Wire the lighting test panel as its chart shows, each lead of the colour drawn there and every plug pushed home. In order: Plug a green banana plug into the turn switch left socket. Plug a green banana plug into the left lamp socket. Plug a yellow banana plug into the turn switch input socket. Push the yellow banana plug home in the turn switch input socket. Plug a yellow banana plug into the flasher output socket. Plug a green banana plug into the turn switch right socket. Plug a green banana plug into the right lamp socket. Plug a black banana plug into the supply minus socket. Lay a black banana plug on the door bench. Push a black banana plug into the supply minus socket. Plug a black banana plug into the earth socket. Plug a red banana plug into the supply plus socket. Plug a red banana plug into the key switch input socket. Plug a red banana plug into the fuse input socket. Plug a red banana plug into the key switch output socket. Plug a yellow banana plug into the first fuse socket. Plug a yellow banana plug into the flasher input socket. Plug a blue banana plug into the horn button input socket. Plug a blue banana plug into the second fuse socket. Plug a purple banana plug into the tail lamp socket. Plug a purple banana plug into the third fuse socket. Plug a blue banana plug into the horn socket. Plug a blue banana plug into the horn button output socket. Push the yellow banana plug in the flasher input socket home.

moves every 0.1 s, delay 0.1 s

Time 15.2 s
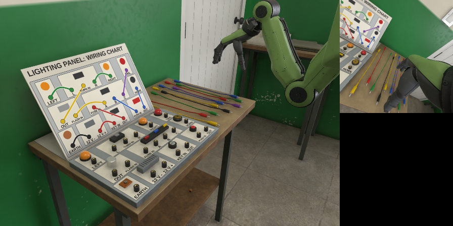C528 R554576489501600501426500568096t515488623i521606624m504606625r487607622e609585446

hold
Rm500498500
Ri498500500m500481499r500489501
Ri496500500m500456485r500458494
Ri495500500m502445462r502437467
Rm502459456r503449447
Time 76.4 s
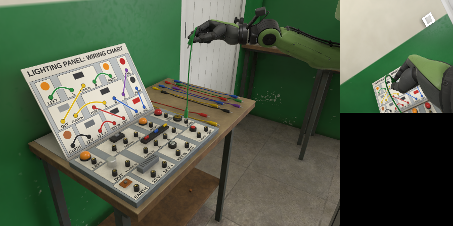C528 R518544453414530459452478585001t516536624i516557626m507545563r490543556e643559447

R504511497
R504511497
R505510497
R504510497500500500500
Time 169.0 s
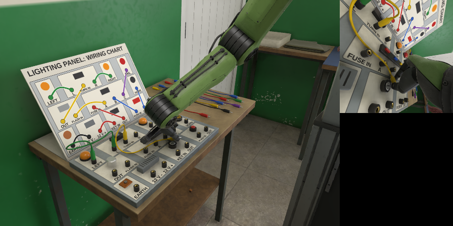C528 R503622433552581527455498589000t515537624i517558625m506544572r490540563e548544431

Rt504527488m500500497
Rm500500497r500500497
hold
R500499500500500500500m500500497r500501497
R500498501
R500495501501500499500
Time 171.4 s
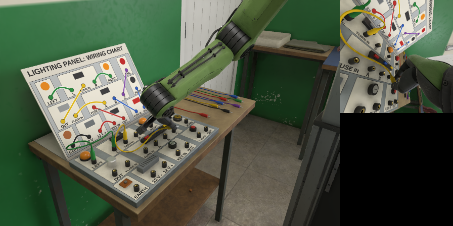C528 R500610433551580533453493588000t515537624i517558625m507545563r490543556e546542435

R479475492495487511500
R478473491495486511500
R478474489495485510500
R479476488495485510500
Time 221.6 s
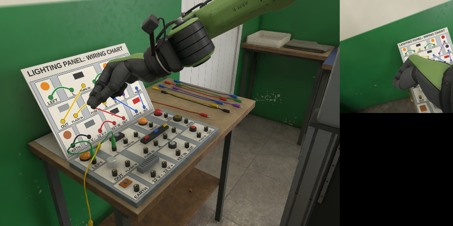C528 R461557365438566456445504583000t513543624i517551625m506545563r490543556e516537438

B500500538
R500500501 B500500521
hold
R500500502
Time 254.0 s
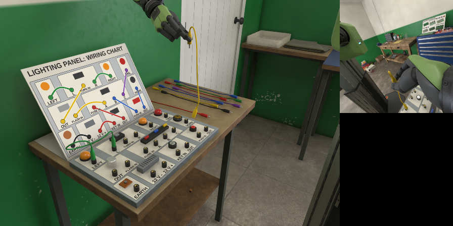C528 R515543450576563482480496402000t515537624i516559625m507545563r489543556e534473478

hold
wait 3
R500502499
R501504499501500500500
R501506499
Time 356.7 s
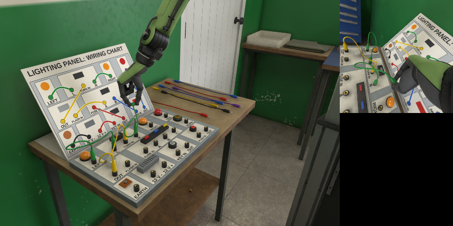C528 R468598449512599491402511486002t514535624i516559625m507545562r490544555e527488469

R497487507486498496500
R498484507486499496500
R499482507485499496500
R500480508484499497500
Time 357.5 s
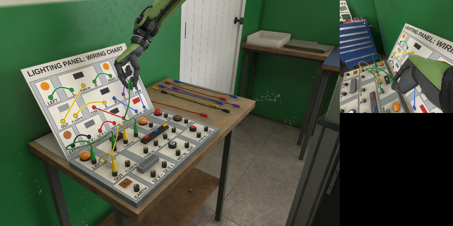C528 R467582455523584451404513477001t515536624i516559625m507545562r490544555e531493471

R505479508486500500500t502514495i502486494
R505482506489500500500t502516495i503484494
R503485503492500500500t502514495i502486495
R503490502495500500500t502511496i502488496
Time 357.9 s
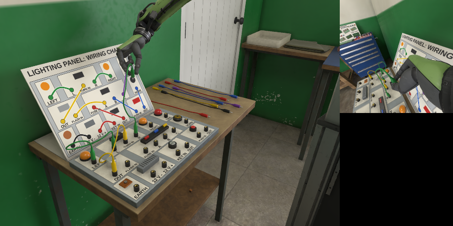C528 R469572458523573435404509475001t514536624i516558625m507545562r490544555e533498471

R502495501497500500500t501508498i501491497
hold
R500499500
hold
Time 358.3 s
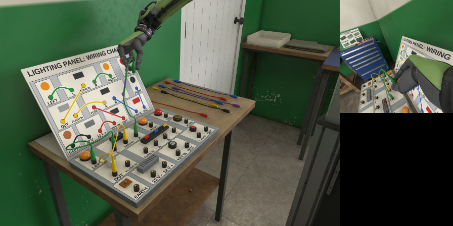C528 R469569459523569432404507475001t514535624i516559625m507545562r490544555e534499471

hold
hold
R500500499
R500505500e500505500
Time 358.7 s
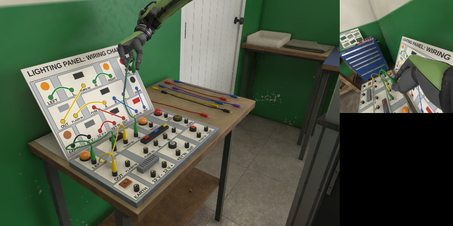C528 R469569459523569432404507475001t514536624i516559625m507545562r490544555e533499471

R500513500e500513500
R500520500e500520500
R500525500e501523500
R500527500e501524500
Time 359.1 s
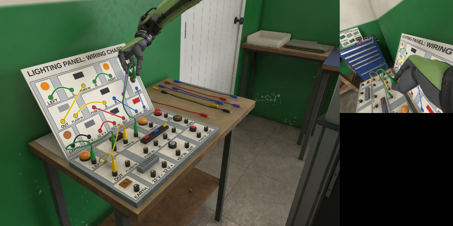C528 R469576459523569432404507475001t514536624i516559625m507545562r490544555e534504471

R500526500e501524500
R499521500e500522500
R499513500e498517499
hold
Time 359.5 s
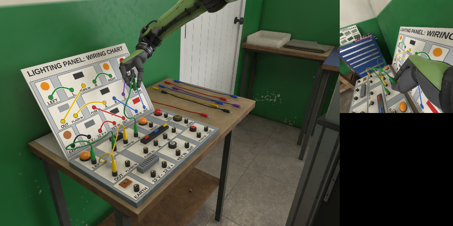C528 R469586459523569432403507475001t514536624i516559625m507545562r490544555e534514471

hold
hold
hold
hold
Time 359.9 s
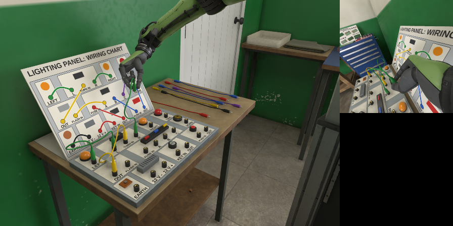C528 R469586459523569432404507475001t514536624i516559625m507545562r490544555e533516471

R501502501499501500500
R502505501499502501500
R503508502498504501500
R504512503496506501500
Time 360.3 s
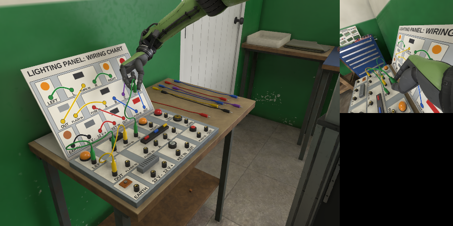C528 R469588459521569430403506476001t514536624i516559625m507545562r490544555e534517471

R506516503495508501500
R507518502494509502500
R508519500493509501500
R510519497492508501500
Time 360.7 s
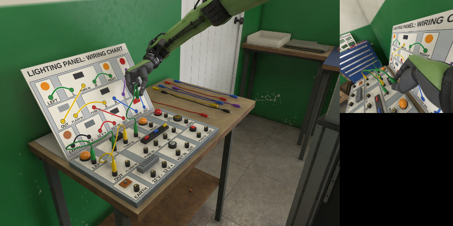C528 R471594460511563423401503488001t514536624i516559625m507545562r490544555e538525470

R512518496492507500500
R514517495491506500500
R515515494491505500500
R516513494491504500500
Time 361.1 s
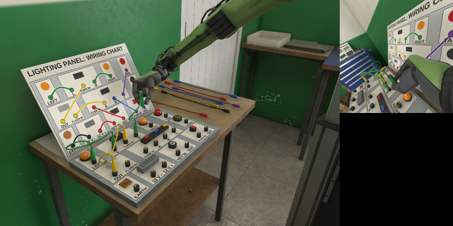C528 R476601458503552415400502497001t514536624i516559625m507545562r490544555e543535468

R515510494492503500500
R512507494493502500500
R508504496496501500500
R505502498498500500500
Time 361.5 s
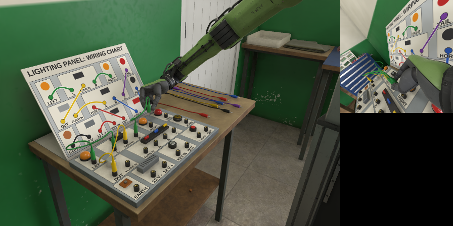C528 R482605456500542409400502501001t514536624i516559625m507545562r490544555e546542464

R503501499
hold
hold
R500502499499501499500
R500504499499502499500
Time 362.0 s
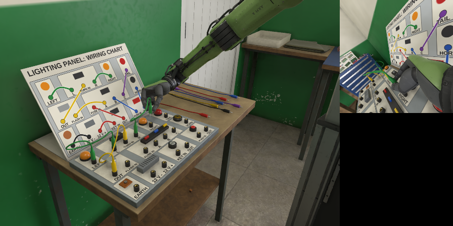C528 R483605456500541409400502501001t514536624i516559625m507545562r490544555e547543463

R501507499499503500500
R501508499500504500500
R501509499500504500500
R501509499500504500500
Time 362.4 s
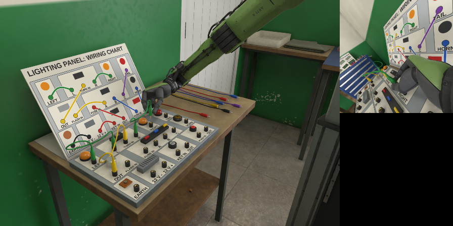C528 R483608455496540409400502505001t514536624i516559625m507545562r490544555e547545462

R501507499499503499500
R501505499500502499500
R501503500500501500500
hold
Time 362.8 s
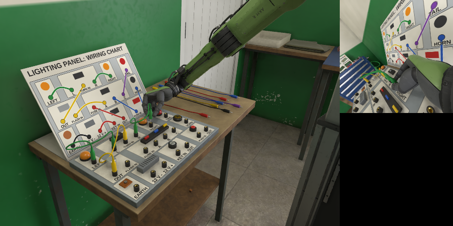C528 R483611455493540409401503510001t514536624i516559625m507545562r490544555e548547460

hold
hold
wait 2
R500501500500500499500
R500502500501501498500
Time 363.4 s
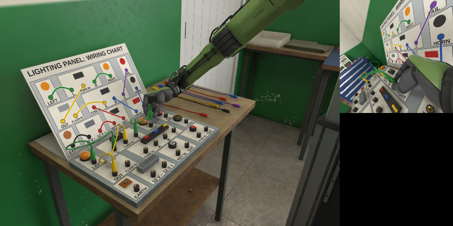C528 R483611455492540409401503510001t514536624i516559625m507545562r490544555e548548460

R500503500
R500504500501501499500
R501504500500502500500
R501503500500502500500
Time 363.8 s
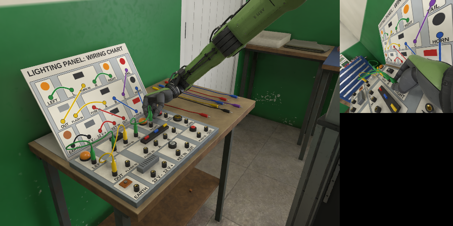C528 R483613455492541409401505511001t514536624i516558625m507545562r490544555e548547460

R500503499500502500500
R500503500
R500503500t501511496i502489496
Rt500513495i502487495
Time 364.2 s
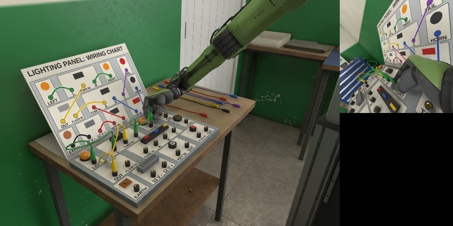C528 R483614455489541409401505514001t515536624i516558625m507545562r490544555e548549459

Rt501515495i503485495
Rt501517494i503484494
Rt502519493i503482493
Rt501517494i502484493
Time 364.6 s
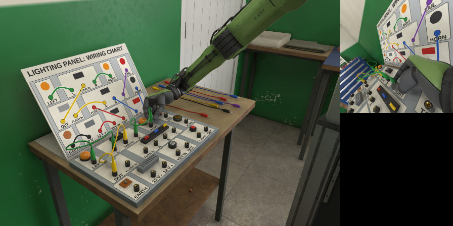C528 R483614455489541409401505514000t514536624i517558625m507545562r490544555e548549459

Rt501511496i501489496
Rt501514495i502487495
R500500500502499500500t502516494i503485494
R500500500504497499500t502518493i503483493
R499499500505496499500t502520493i503481492
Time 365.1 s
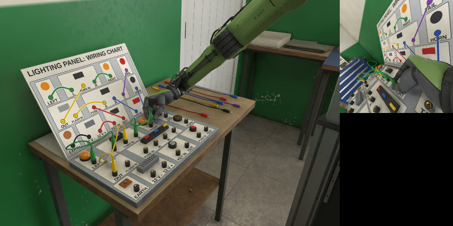C528 R483614455490542410401505513001t514536624i516558625m507545562r490544555e548548459

R499499500506496499500t501513496i501487495
R500500500506496499500t501508498i501492497
R500500500506496500500
R500500500506496500500t501511497i501490497
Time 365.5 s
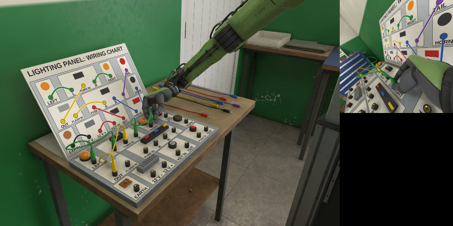C528 R483614455496549413400506508001t514536624i516558625m507545562r490544555e550544464

R500499500506496499500t502513496i502488496
R499499500506496499500t502515495i502486495
R499500500506496500500t502517494i502483493
R500500500506496500500t501510497i500489496
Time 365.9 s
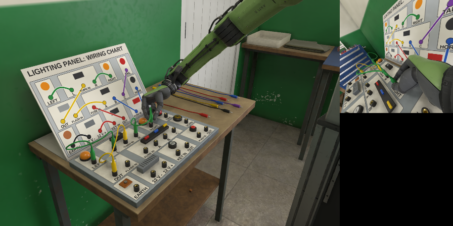C528 R483614455501556417400506502001t514536624i517558625m507545562r490544555e550540467

R500500500506496500500t502512496i502488496
R500500500506497500500t502515495i503486495
R500500500504497500500t502517494i503483494
R500500500503498500500t502519493i502481492
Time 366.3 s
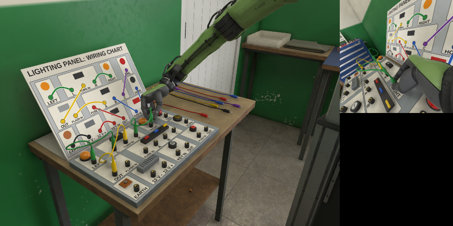C528 R483614454506563423400506497001t514536624i517558625m507545562r490544555e549536470

Rt502520492
R501501500t503520492i504481492
hold
hold
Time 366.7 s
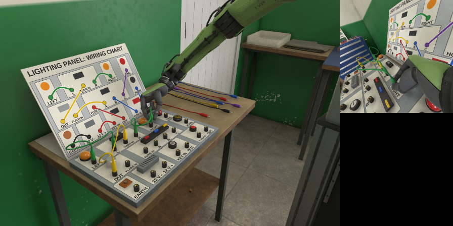C528 R483614454507565425400506496000t514537624i516558625m507545562r490544555e549534470

Rt502516494i500483493
Rt502509497i498489496
Rt502507498i498491497
Rt503510497i500489496
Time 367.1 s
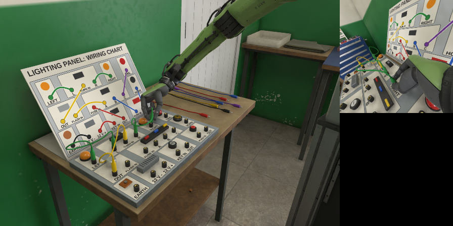C528 R483614454507565425400506496000t514537624i518558625m507545562r490544555e549534471

Rt504512496i501487495
Rt504516494i502484493
R500501501t504523490i503477489m500500501
R500501501500501500500t505526489i504475488
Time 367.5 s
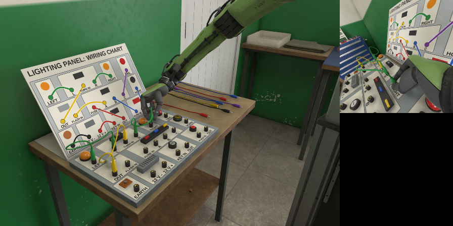C528 R483614454507565425400506496000t514536624i517558625m507545562r490544555e549534470

R500502501500502500500
R499504501500502500500t504523491i502477489
R500505501500502500500t504526489i504475488
R501506501500502500500
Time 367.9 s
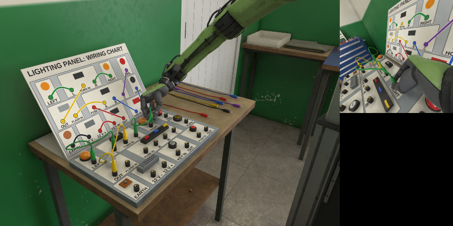C528 R483615455505565424400505497000t515537624i516557625m507545563r490544555e549535470

R501507501500502500500
R501508500501502500500
R501507500500502500500
R501507500500502500500
